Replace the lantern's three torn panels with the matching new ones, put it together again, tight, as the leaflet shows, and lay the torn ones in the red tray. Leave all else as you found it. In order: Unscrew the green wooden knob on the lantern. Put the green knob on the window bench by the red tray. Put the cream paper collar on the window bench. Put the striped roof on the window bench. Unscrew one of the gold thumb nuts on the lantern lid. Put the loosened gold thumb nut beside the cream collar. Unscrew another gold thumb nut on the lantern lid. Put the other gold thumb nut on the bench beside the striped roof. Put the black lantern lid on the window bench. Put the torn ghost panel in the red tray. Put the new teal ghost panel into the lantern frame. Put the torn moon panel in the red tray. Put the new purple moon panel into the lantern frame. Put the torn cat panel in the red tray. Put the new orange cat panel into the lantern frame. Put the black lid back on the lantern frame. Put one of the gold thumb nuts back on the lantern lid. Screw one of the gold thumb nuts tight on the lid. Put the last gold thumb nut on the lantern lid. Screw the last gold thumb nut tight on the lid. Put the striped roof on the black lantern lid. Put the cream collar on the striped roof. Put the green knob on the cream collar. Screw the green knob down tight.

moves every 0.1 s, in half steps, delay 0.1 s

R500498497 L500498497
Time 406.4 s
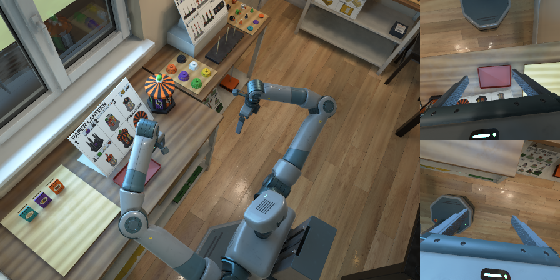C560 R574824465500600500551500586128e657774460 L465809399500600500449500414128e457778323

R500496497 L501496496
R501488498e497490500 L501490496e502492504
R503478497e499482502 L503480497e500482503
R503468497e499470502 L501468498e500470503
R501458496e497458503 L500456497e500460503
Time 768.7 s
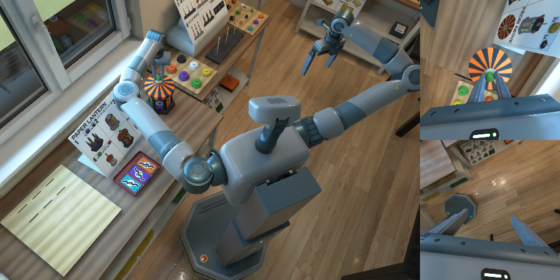C560 R646754497500600500591500542128e711705446 L462813521501600500400500505027e441746438

hold
hold
L498498499502500501514
L498498499502498501511
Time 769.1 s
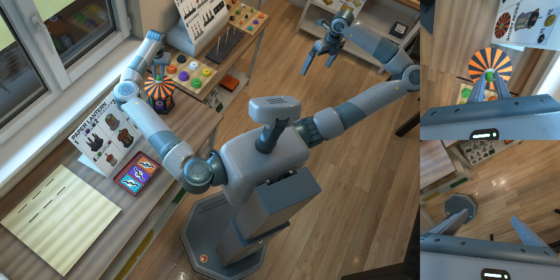C560 R646754497500600500591500542128e711705446 L462813521500600500401500511027e441746438

hold
hold
L500498494500492500500
L500498494500458500500
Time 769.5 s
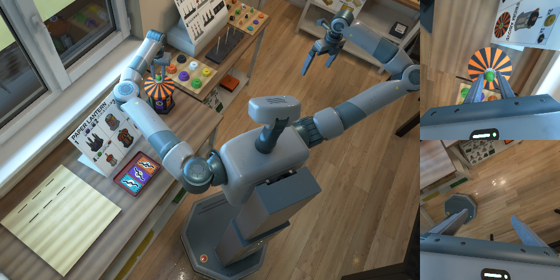C560 R646754497500600500591500542128e711705446 L462813521500600501401500510038e441746438

L500498494500416500500
L500498497500384500500e508492506
L500498497500368500500
L498498499500364500500
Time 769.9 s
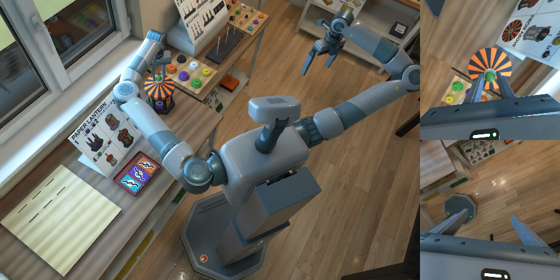C560 R646754497500600500591500542128e711705446 L462813520500600500403500475038e441746437

L498498499500362500500
L498498499501360498500
L500498497501360498500
L498498496500360500500
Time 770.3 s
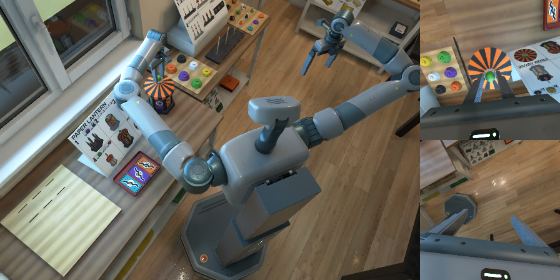C560 R646754497500600500591500542128e711705446 L462813521499600500448500415038e442745438

L498498496500362500500
L500498497500362500500
L500498497502362501500
L500498497502362501500
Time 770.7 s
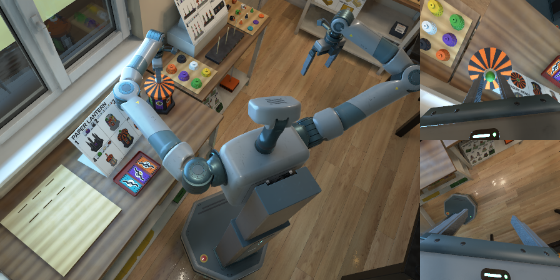C560 R646754497500600500591500542128e711705446 L462813521500600500522500403038e442745438

L498498496500360500500
L498498496500360500500
L500498494500360500500
L501498496500362500500
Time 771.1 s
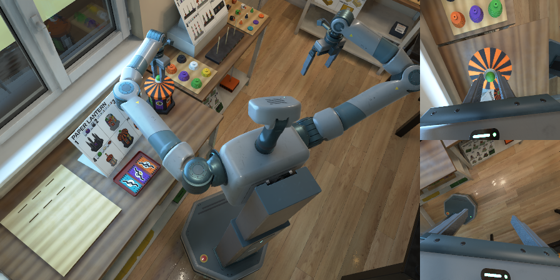C560 R646754497500600500591500542128e711705446 L462813521500600499584500446038e442745438

L501498496502362501500
L500498497502362501500
L498498496502362501500
L498498496500360500500
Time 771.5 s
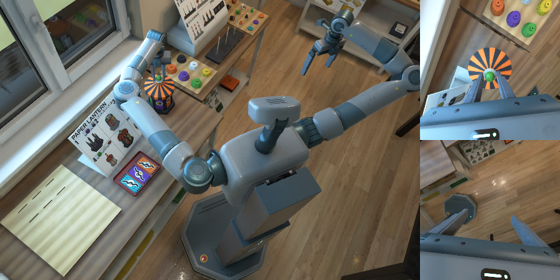C560 R646754497500600500591500542128e711705446 L462813521500600499598500520038e441745438

L498498496500360500500
L500498497500360500500
L500498497500362500500
L500498497500362500500
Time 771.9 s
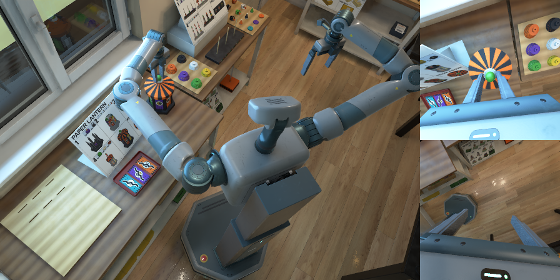C560 R646754497500600500591500542128e711705446 L462813520500600499556501583038e441744438

L498498496500368500500
L498498496502404501500
L498498496502446501500
hold
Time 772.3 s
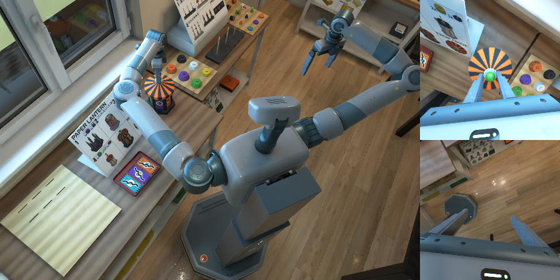C560 R646754497500600500591500542128e711705446 L462813521500600500487500599038e441744437

hold
hold
L500498497500500500462
hold
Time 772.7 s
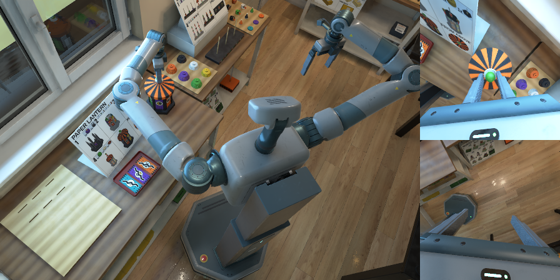C560 R646754497500600500591500542128e711705446 L462813520500600500478500598038e441744437

hold
L500498497
L500498497500506500500
L500498497500542500500
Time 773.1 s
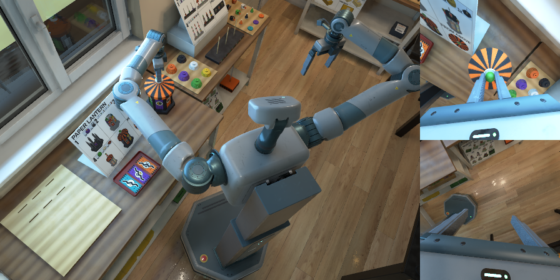C560 R646754497500600500591500542128e711705446 L462813521500600500478500598027e441744437

L500498497500584500500
L500500497500618500500
L500500497498632499500
L498498496498636499500
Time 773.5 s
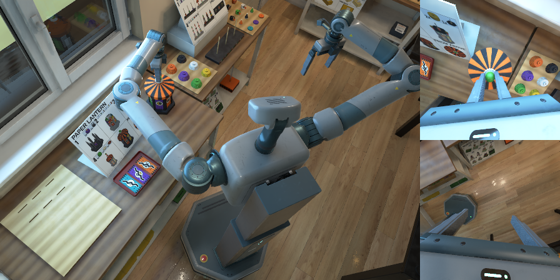C560 R646754497500600500591500542128e711705446 L462813521500600500514500599027e441745437

L498498496498638499500
L500498494500638500500
L500498494500638500500
L500498494500638500500
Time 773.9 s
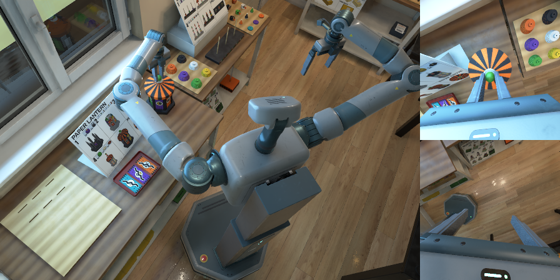C560 R646754497500600500591500542128e711705446 L462813521500600500578500562027e441745437

L500498494500640500500
L498498496500640500500
L498498496500640500500
L498500496500638500500
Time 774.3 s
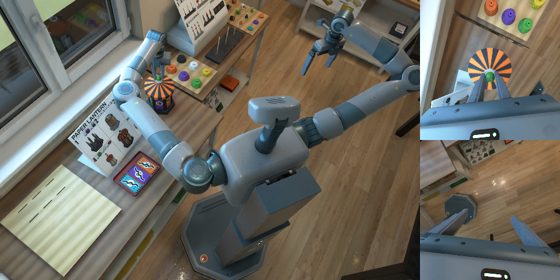C560 R646754497500600500591500542128e711705446 L462813521500600500599500489027e441745437

L498500496500638500500
L498500496500638500500e505498504
L498500496500638500500
L498500496500638500500
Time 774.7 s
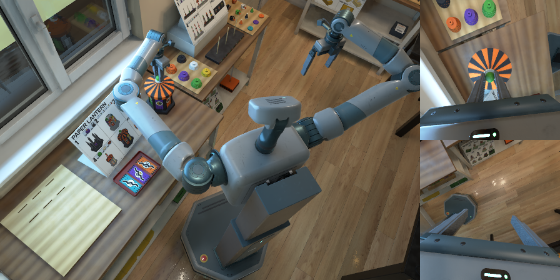C560 R646754497500600500591500542128e711705446 L462813521500600500564500423027e441746437

L498500496500638500500
L498500496500640500500
L498498496500640500500
L498498496500640500500
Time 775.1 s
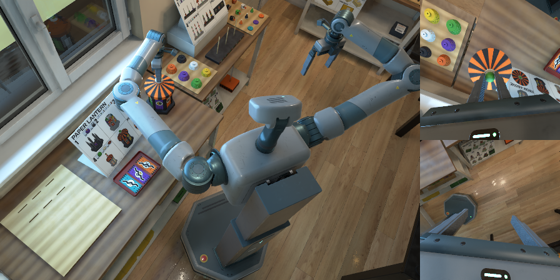C560 R646754497500600500591500542128e711705446 L462813520500600500492500400027e441745437

L498498496500638500500
L498498496500638500500
L497498497500638500500
L497498497500638500500
